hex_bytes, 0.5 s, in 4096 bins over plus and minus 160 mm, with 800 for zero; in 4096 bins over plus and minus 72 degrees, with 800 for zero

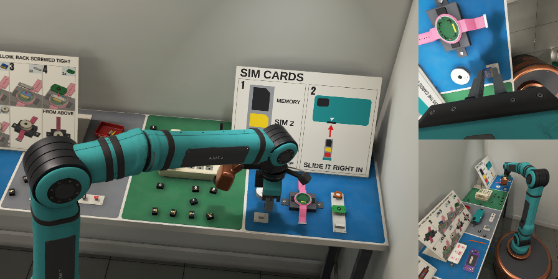R 191 1258 1067, 0 100 0, -10 0 -100, 19. Camera 1312, 1 69 72, 100 -2 0

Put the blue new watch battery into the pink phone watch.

AE16567D67FE7FB800D90
